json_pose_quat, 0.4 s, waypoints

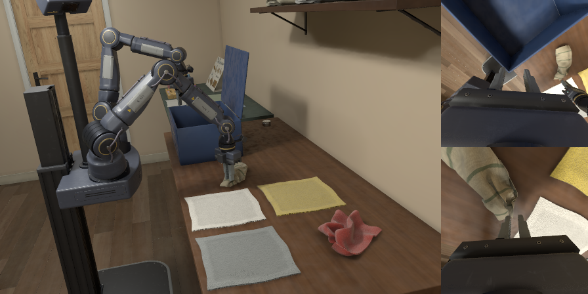R 535 -175 51, 0 0 -100, 51 -86 0, 15. L 416 190 302, 0 0 -100, 71 -70 0, 40. Base. Camera 247 -1635 711, 17 93 -33, 98 -20 -8
{"right": {"position": [0.535, -0.175, 0.051], "rotation": [0.000, 0.964, 0.265, -0.002], "gripper": 0.015}, "left": {"position": [0.416, 0.190, 0.302], "rotation": [0.002, 0.922, 0.387, 0.001], "gripper": 0.040}, "base": [0.000, 0.000, 0.000]}

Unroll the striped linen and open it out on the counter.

{"right": {"position": [0.534, -0.175, 0.018], "rotation": [0.000, 0.965, 0.263, -0.002]}, "left": {"rotation": [0.001, 0.921, 0.390, 0.001]}, "base": [0.000, 0.000, -0.001]}
